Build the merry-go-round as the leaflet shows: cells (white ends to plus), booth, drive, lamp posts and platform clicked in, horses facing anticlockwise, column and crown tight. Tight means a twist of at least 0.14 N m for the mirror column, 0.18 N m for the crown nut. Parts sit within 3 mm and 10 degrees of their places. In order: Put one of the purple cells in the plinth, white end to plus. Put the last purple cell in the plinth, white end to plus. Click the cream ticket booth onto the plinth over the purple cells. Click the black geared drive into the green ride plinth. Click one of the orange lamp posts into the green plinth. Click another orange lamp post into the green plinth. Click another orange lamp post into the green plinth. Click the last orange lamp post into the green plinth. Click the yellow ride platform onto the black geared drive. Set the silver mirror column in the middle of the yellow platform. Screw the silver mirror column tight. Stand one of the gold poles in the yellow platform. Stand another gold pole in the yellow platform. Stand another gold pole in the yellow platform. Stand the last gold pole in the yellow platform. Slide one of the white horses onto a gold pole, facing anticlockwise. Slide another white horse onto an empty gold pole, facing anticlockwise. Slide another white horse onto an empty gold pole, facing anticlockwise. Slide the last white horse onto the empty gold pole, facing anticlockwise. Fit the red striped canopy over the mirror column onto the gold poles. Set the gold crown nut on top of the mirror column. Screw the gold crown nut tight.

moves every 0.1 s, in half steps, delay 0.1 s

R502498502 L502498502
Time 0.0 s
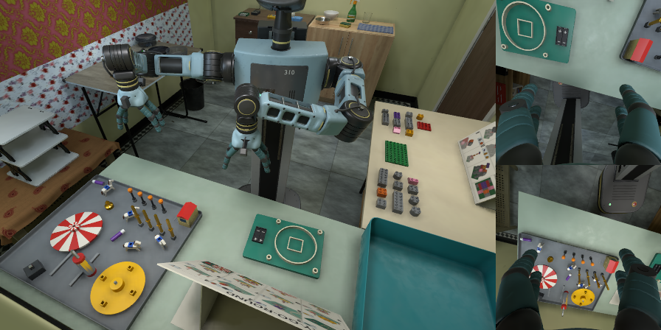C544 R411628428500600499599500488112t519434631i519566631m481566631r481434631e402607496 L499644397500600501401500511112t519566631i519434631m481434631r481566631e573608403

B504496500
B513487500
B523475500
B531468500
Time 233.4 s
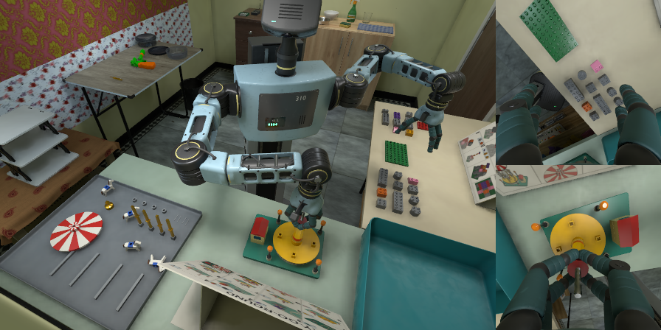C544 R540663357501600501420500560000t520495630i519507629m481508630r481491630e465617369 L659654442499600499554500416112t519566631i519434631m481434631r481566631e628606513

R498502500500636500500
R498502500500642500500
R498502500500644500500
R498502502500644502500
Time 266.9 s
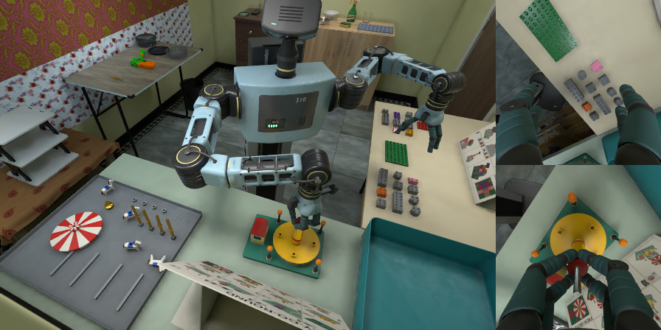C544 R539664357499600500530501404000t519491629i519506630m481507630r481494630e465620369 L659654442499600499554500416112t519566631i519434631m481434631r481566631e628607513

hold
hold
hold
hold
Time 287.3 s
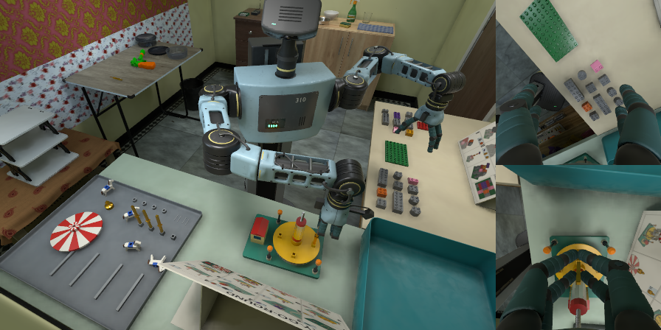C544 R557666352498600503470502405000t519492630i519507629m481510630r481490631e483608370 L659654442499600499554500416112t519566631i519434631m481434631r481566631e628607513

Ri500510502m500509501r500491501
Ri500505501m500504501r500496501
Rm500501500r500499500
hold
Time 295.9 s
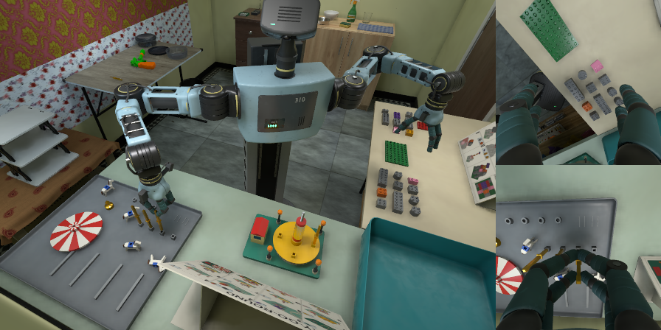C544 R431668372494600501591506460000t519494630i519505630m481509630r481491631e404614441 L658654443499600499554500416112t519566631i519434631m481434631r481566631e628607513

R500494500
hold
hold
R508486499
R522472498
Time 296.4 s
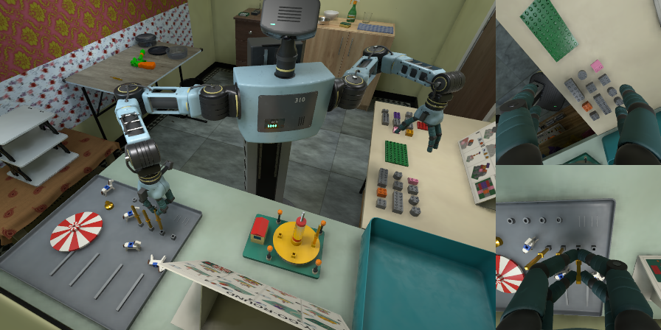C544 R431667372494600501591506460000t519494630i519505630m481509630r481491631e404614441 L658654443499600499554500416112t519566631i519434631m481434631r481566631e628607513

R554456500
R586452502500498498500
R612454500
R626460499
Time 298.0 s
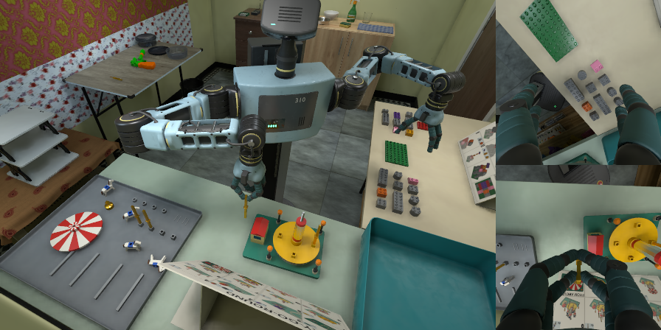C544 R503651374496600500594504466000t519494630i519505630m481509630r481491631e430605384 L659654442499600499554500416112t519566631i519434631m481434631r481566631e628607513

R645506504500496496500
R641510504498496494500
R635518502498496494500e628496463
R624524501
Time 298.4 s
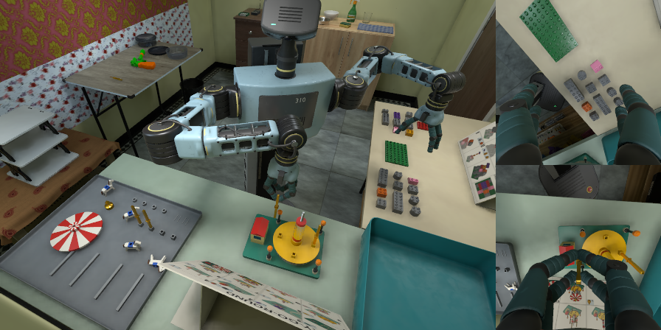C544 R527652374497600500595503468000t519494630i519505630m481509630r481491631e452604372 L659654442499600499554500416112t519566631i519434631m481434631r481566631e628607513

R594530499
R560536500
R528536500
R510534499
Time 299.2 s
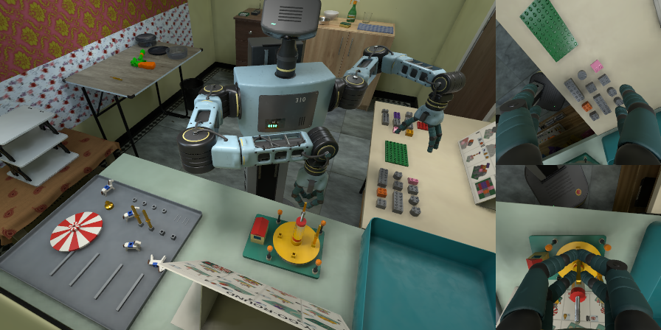C544 R545660374499600499595501469000t519494630i519505630m481509630r481491631e470607369 L659654442499600499554500416112t519566631i519434631m481434631r481566631e628607513

R496500502
hold
hold
hold
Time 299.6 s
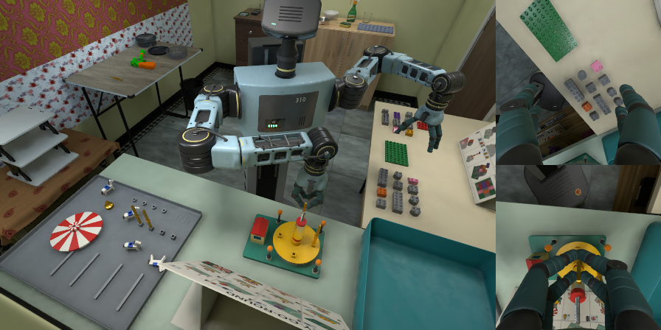C544 R545661374499600499595501470000t519494630i519505630m481509630r481491631e469607369 L659654442499600499554500416112t519566631i519434631m481434631r481566631e628607513

hold
hold
R496498502
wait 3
R494502502500498502500
R494506502
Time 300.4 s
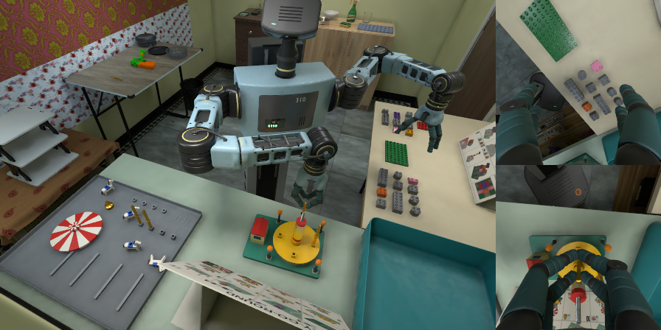C544 R545660375499600499595501470000t519494630i519505630m481509630r481491631e469607369 L659654442499600499554500416112t519566631i519434631m481434631r481566631e628607513

R494506502
R494506502
hold
hold
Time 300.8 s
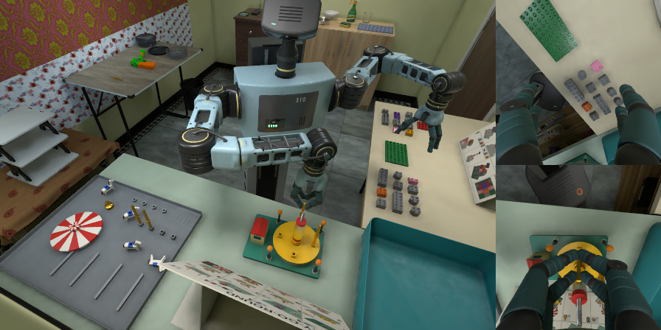C544 R544662375498600499596502470000t519494630i519505630m481509630r481491631e469607369 L659654442499600499554500416112t519566631i519434631m481434631r481566631e628607513

R498500500
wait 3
R500498502
R500498502500502500500
hold
R500498502
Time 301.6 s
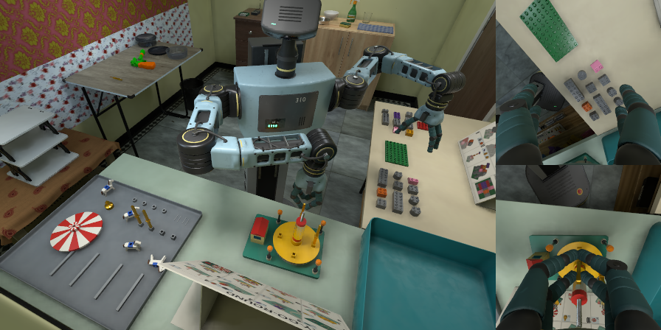C544 R544662374498600499595502470000t519494630i519505630m481509630r481491631e469607369 L659654442499600499554500416112t519566631i519434631m481434631r481566631e628607513

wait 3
R498500502
R498502504498500500500
R498504504
R498504504
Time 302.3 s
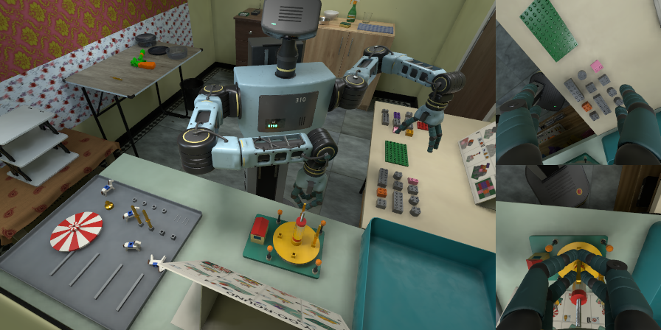C544 R545662375498600499595502469000t519494630i519505630m481509630r481491631e470607369 L659654442499600499554500416112t519566631i519434631m481434631r481566631e628607513

R498506502
R498508502
R498508502
R498510502
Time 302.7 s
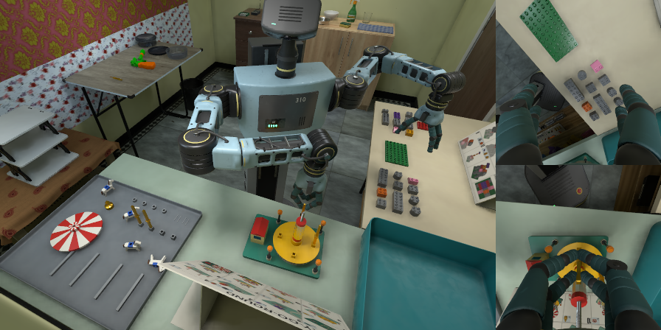C544 R545663375497600499595502469000t519494630i519505630m481509630r481491631e470608369 L659654442499600499554500416112t519566631i519434631m481434631r481566631e628607513

R496510502500500502500
R496510502
R498510502
R498510502
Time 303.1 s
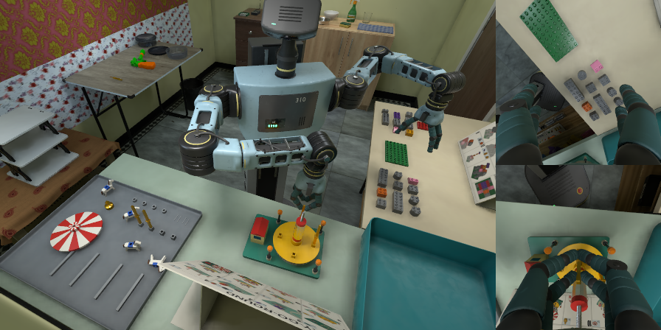C544 R545664375497600499595503469000t519494630i519505630m481509630r481491631e470608369 L659654442499600499554500416112t519566631i519434631m481434631r481566631e628607513

R498510502
hold
R498500502
hold
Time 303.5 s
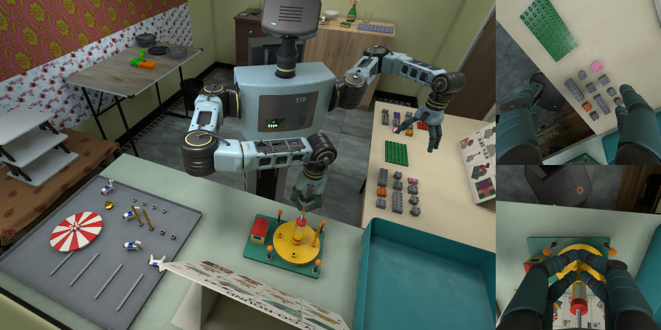C544 R545666375497600498595503469000t519494630i519505630m481509630r481491631e470609369 L659654443499600499554500416112t519566631i519434631m481434631r481566631e628607513

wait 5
Rt500505497i500491495m500489495r500512494
R498500500t500498499i500500498m500497498r500503497
Rt500491501i500510500m500506500r500494500
Rt500489501i500513501m500508500r500491500
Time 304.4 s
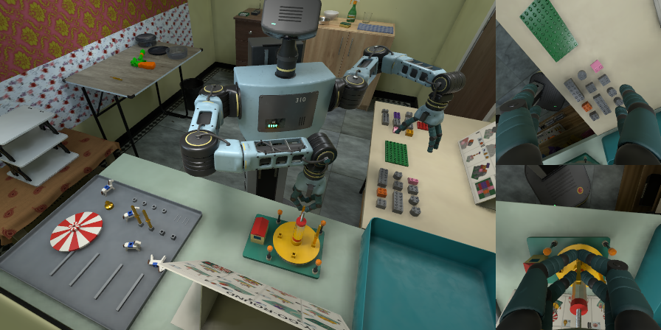C544 R545666375496600499595503469000t519492629i519506630m481510630r481491630e470609369 L659654442499600499554500416112t519566631i519434631m481434631r481566631e628607513

Rm500509501r500490501
Rm500506501r500494501
Rm500502500
hold
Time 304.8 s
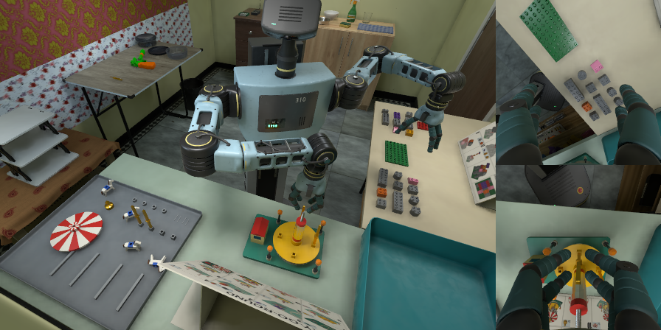C544 R545666375497600499595503469019t519482631i519517631m481518631r481482631e470609369 L659654442499600499554500416112t519566631i519434631m481434631r481566631e628607513

hold
R498498500
hold
hold
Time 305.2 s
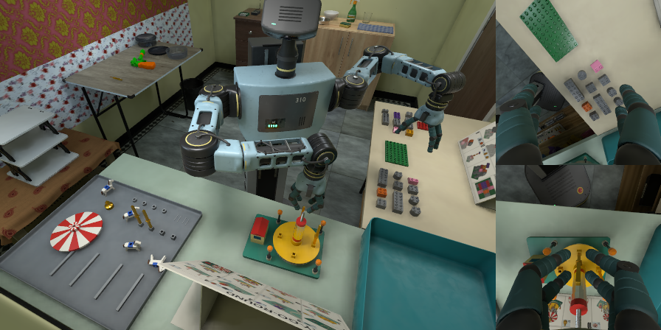C544 R545666375497600499595503469020t519482631i519518631m481518631r481481631e470609369 L659654442499600499554500416112t519566631i519434631m481434631r481566631e628607513

hold
R498482502
R496464502
R488456501
R474460500
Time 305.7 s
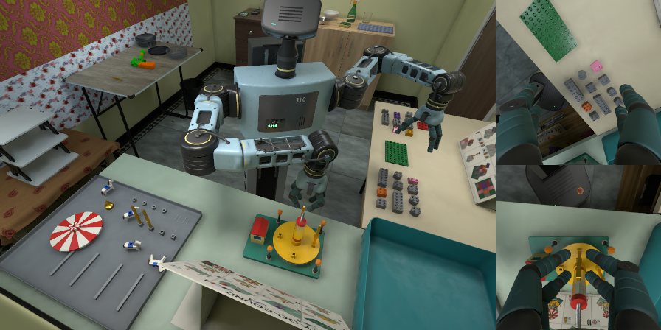C544 R545662375497600499595503469020t519482631i519518631m481518631r481481631e470607369 L659654442499600499554500416112t519566631i519434631m481434631r481566631e628607513

R440466498
R408470497
R380472499500502500500
R366476500
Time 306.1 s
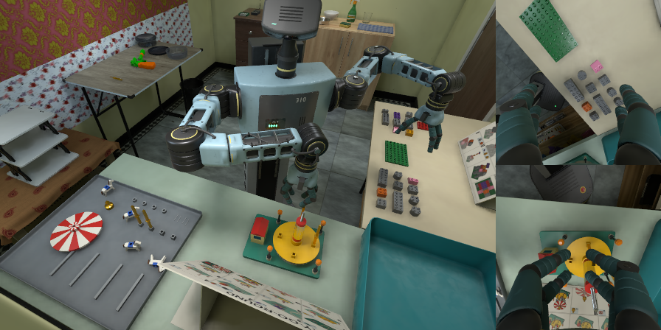C544 R535657374497600498595502469020t519482631i519518631m481518631r481481631e463606370 L659654442499600499554500416112t519566631i519434631m481434631r481566631e628607513

R358478502e363494554
R354482500502502502500
R356488498502504502500
R359494496
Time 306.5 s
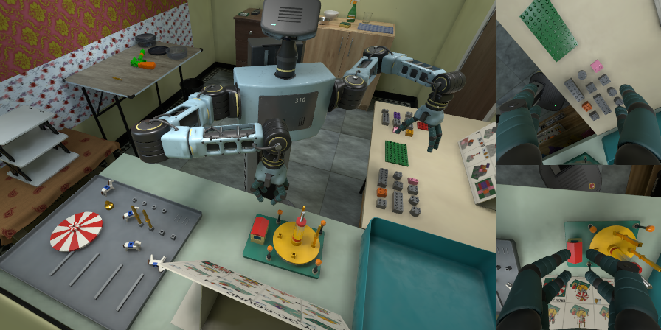C544 R513654373498600498595502468020t519482631i519518631m481518631r481481631e441606377 L659654442499600499554500416112t519566631i519434631m481434631r481566631e628607513

R359498496
R357500496500502500500
R354500498500504500500
R352500501
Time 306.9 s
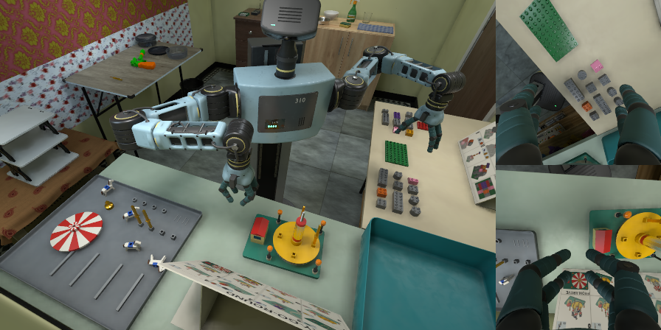C544 R491653372499600499594501467020t519482631i519518631m481518631r481481631e421609392 L659654442499600499554500416112t519566631i519434631m481434631r481566631e628607513

R354498500
R356500500500504502500
R356504498
R356510498
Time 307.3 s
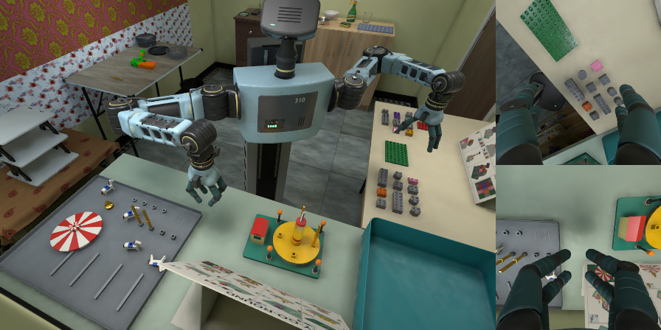C544 R467653371499600499594500465020t519482631i519518631m481518631r481481631e408612413 L659654443499600499554500416112t519566631i519434631m481434631r481566631e628607513

R356510498500502502500
R358510498
R358510498500504502500e496510581 Le500498500
R356516498e501512570
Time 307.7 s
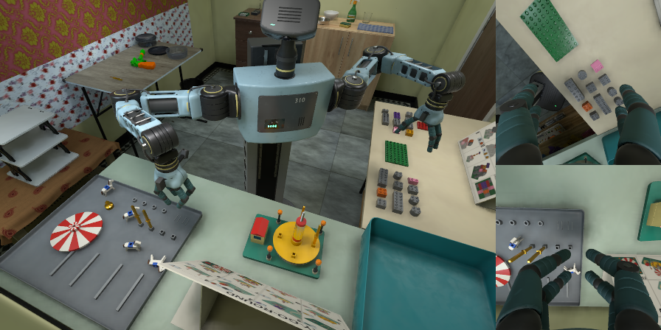C544 R445655370500600499593500464020t519482631i519518631m481518631r481481631e404613431 L658654443499600499554500416112t519566631i519434631m481434631r481566631e628607513

R358524498
R363534498500502502500
R390542500
R422544502
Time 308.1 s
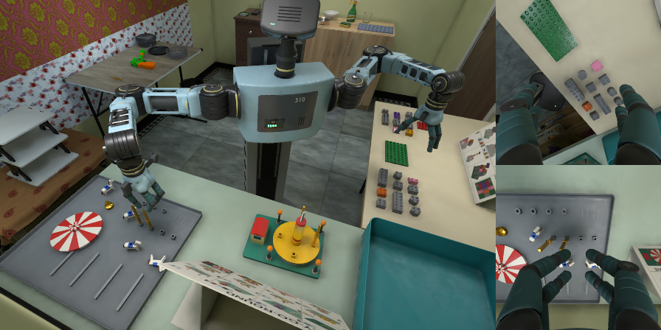C544 R423658369500600499593500463020t519482631i519518631m481518631r481481631e404615442 L658654443499600499554500416112t519566631i519434631m481434631r481566631e628607513

R456540501
R480534499
R494524498
R500514498
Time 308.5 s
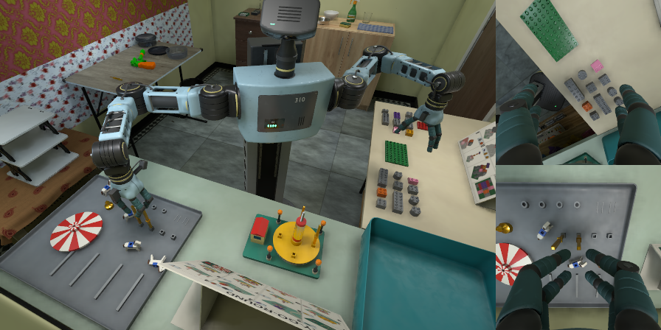C544 R415665369499600499593500463020t519482631i519518631m481518631r481481631e404615444 L658654443499600499554500416112t519566631i519434631m481434631r481566631e628607513

R500508498500500500500
hold
hold
hold
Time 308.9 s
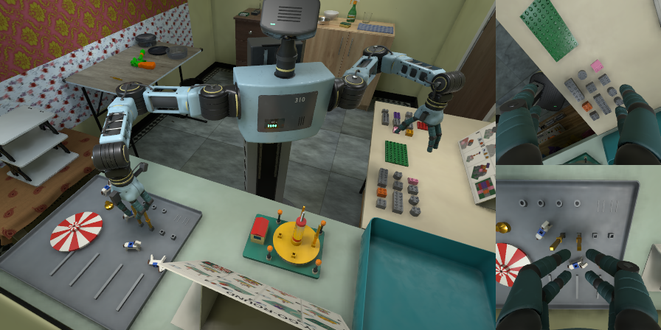C544 R415666369499600499593500463020t519482631i519518631m481518631r481481631e404614444 L658654443499600499554500416112t519566631i519434631m481434631r481566631e628607513

hold
hold
hold
R502500500
hold
R502500498
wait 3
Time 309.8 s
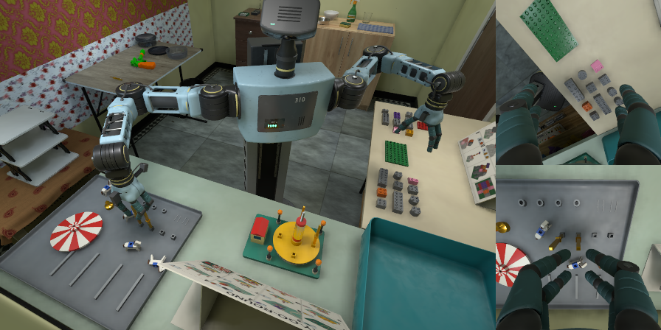C544 R415666368499600499593500463020t519482631i519518631m481518631r481481631e404614444 L658654443499600499554500416112t519566631i519434631m481434631r481566631e628607513

R502512500500502500500
R502524498500504500500
R502538498
R500542498
R500536500
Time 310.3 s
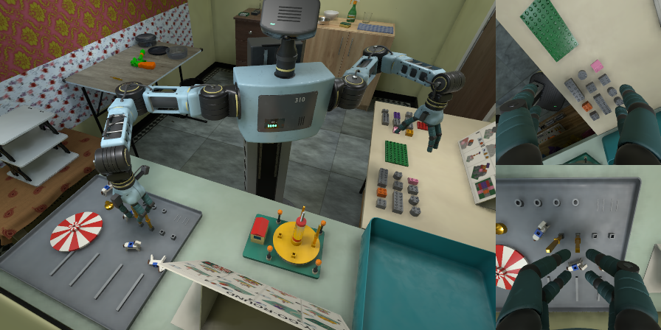C544 R415669368499600499592501461020t519482631i519518631m481518631r481481631e404614443 L658654443499600499554500416112t519566631i519434631m481434631r481566631e628607513

R498526500
R500514500
hold
R500502500
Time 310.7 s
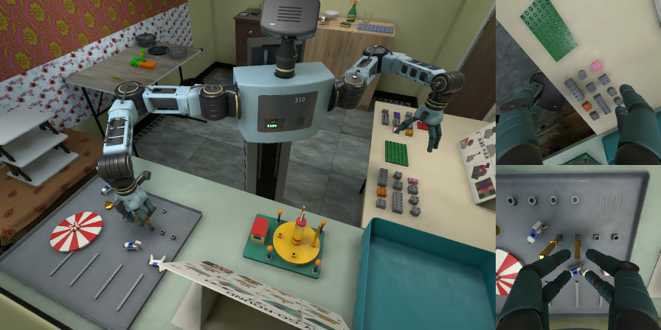C544 R415675368499600499592501461020t519482631i519518631m481518631r481481631e404614443 L658654443499600499554500416112t519566631i519434631m481434631r481566631e628607513

hold
hold
Rt500504500i500495500m500496500r500506499
hold
hold
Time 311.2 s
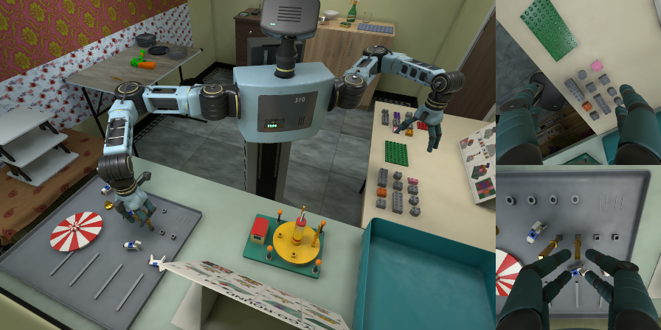C544 R415675368499600499592500461017t519484631i519516631m481516631r481483631e404614443 L658654443499600499554500416112t519566631i519434631m481434631r481566631e628607513

Rt500504500i500495500m500496500r500505500
Rt500504500i500495500r500504500
Rt500504500i500495500m500496500r500504500
Rt500504500i500495500m500496500r500504500
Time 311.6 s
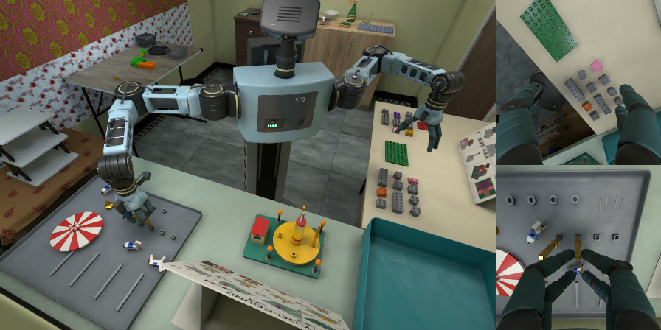C544 R415675368499600499592500461006t519488631i519511631m481512630r481489631e404614443 L658654443499600499554500416112t519566631i519434631m481434631r481566631e628607513

Rt500499500i500499500r500504500
Rm500496500r500504500
Ri500500499r500504500
Rm500496500
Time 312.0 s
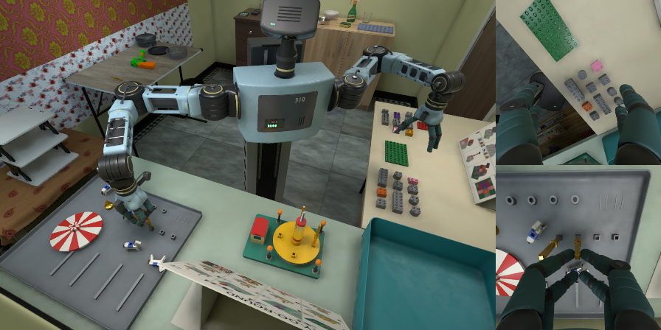C544 R415675368499600499592500461006t519488631i519510631m481508631r481493631e404614443 L658654443499600499554500416112t519566631i519434631m481434631r481566631e628607513

Rm500496500
Rt500503499i500494498m500496498r500505498
Rt500507497i500488495m500491495r500511494
Rt500510496i500484493m500487493r500515492
Ri500486494
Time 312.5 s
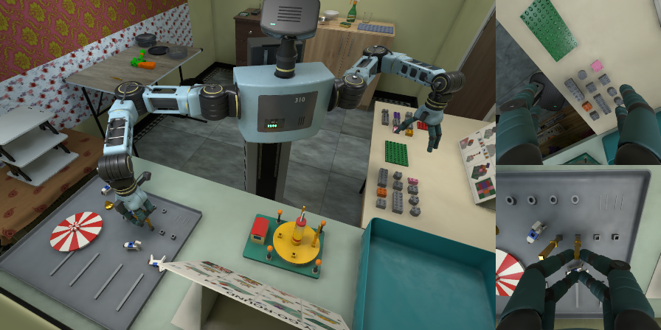C544 R415675368499600499592500461003t519489630i519508630m481507630r481495631e404614443 L658654443499600499554500416112t519566631i519434631m481434631r481566631e628607513

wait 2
R500492502t500508497e502508504
R500482502
R500468502
R500458502
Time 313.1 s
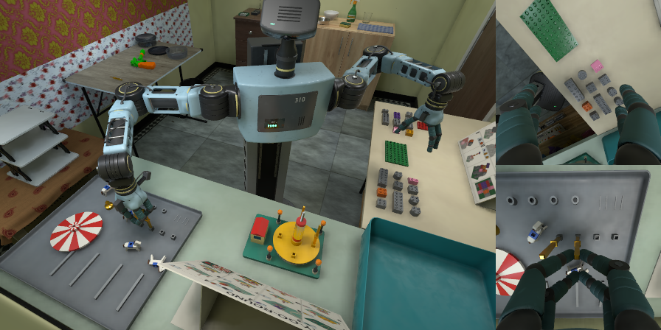C544 R415674368499600499592500461002t519489630i519507630m481506630r481495630e404615443 L658654443499600499554500416112t519566631i519434631m481434631r481566631e628607513

R502458502
R502466502
R502480502
hold
